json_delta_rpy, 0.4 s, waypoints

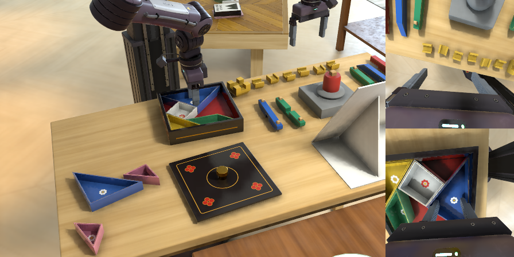R 215 13 814, 0 0 -100, -97 23 0, 52. L 204 449 903, 0 0 -100, 0 -100 0, 110. Base. Camera 1267 -450 1557, -74 32 -60, 44 90 -7

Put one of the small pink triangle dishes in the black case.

{"right": {"rotation": {"roll": 0.0, "pitch": -0.2, "yaw": 0.0}, "grip": 0.42}, "left": {"position": {"x": 0.1, "y": 0.0, "z": 0.3}, "rotation": {"roll": 0.1, "pitch": 0.0, "yaw": 0.0}}, "base": {"forward": 0.0, "left": 0.3, "turn_left": 0.0}}
